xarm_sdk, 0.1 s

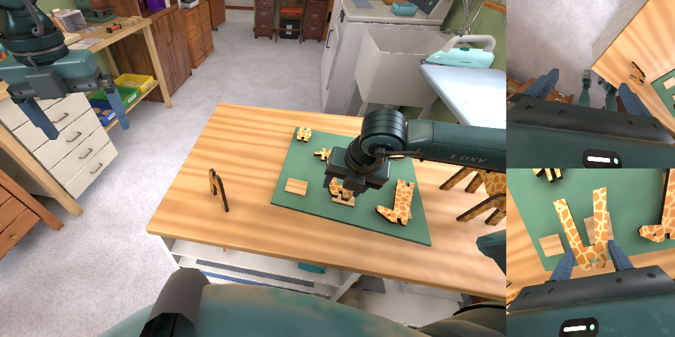R 389 -315 916, 25 -10 -96, -57 -82 -6, 61. L 513 181 1096, 0 0 -100, 0 -100 0, 110. Base. Camera 107 -21 1335, 68 -18 -72, -25 -97 0
right.set_servo_cartesian([388.6, -314.8, 915.6, -176.2, -15.2, -35.8])
right.set_gripper_position(470)
left.set_servo_cartesian([512.9, 181.5, 1095.7, 180.0, 0.0, 0.1])
left.set_gripper_position(850)
base.move(0.0, 0.0, 0.0)

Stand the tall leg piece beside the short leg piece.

right.set_servo_cartesian([403.9, -286.0, 927.9, -172.8, -6.2, -38.5])
right.set_gripper_position(395)
left.set_servo_cartesian([513.0, 181.5, 1095.6, 180.0, 0.0, 0.1])
base.move(-0.3, 0.0, 0.0)
